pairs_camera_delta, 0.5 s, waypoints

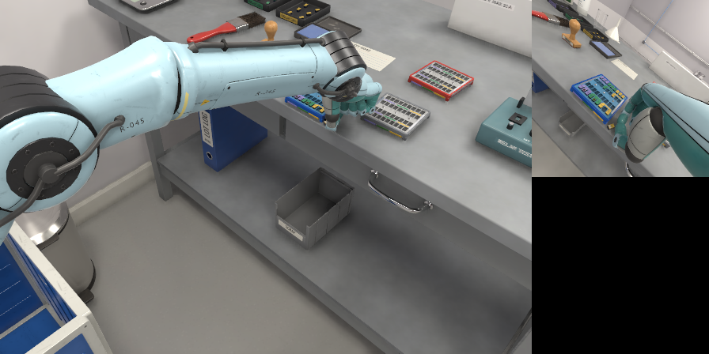R 142 -109 946, 0 63 77, 49 -67 56, 0, tips 21 48 128, 22 62 130, 8 52 82, -11 49 72, -25 48 65. Camera 594, 0 -71 -70

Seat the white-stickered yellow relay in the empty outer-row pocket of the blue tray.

position x=-5 y=-7 z=-10 rotation rx=-1.9 ry=+12.7 rz=+13.4 grip=+10 thumb thumb_x=+0 thumb_y=-12 thumb_z=+1 index index_x=-1 index_y=+13 index_z=+0 middle middle_x=+0 middle_y=+0 middle_z=+6 ring ring_x=+0 ring_y=-2 ring_z=+4 little little_x=+0 little_y=-1 little_z=+5
